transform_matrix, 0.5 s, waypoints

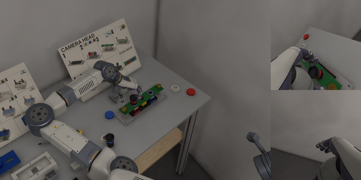R 519 42 274, 0 0 -100, 100 0 0, 96, tips 15 -12 123, 21 106 124, 4 106 125, -13 107 122, -28 104 102. L 225 639 138, 0 1 -100, -100 -2 0, 59, tips 15 -10 124, 24 -84 126, 6 -84 126, -10 -40 66, -21 -39 59. Base. Camera -17 -206 1097, 21 67 -72, 95 -30 0
right matrix: 0.001 1.000 -0.001 0.519 1.000 -0.001 0.000 0.042 0.000 -0.001 -1.000 0.274; gripper: 0.096; thumb: 0.015 -0.012 0.123; index: 0.021 0.106 0.124; middle: 0.004 0.106 0.125; ring: -0.013 0.107 0.122; little: -0.028 0.104 0.102
left matrix: 0.022 -1.000 -0.003 0.225 -1.000 -0.022 0.006 0.639 -0.006 0.002 -1.000 0.138; gripper: 0.059; thumb: 0.015 -0.010 0.124; index: 0.024 -0.084 0.126; middle: 0.006 -0.084 0.126; ring: -0.010 -0.040 0.066; little: -0.021 -0.039 0.059
base: 0.000 0.000 0.000

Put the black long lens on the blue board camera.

left matrix: 0.578 -0.816 -0.009 0.197 -0.816 -0.579 0.001 0.610 -0.006 0.007 -1.000 0.138; thumb: 0.016 -0.010 0.124; index: 0.024 -0.084 0.125; ring: -0.010 -0.040 0.065
